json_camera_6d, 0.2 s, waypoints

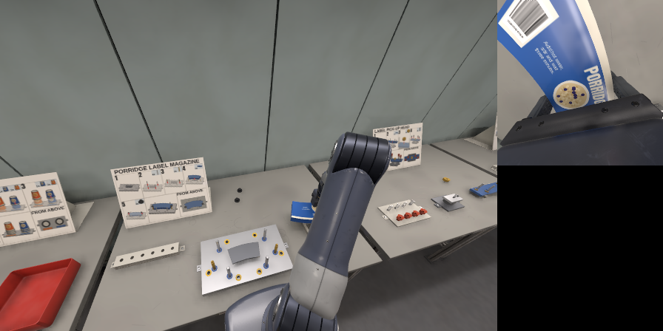R 331 234 805, 0 78 63, 10 63 -77, 97. Base. Head -14 39. Camera 1623, 0 -78 -63
{"arm": {"position": [0.331, 0.234, 0.805], "rotation": [0.995, -0.063, 0.078, 0.100, 0.625, -0.774], "gripper": 0.097}, "base": [0.000, 0.000, 0.000], "head": [-0.250, 0.680]}

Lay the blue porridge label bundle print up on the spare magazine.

{"arm": {"position": [0.321, 0.222, 0.790], "rotation": [0.999, 0.031, -0.037, -0.048, 0.627, -0.777], "gripper": 0.087}, "base": [0.000, 0.000, 0.000], "head": [-0.250, 0.680]}
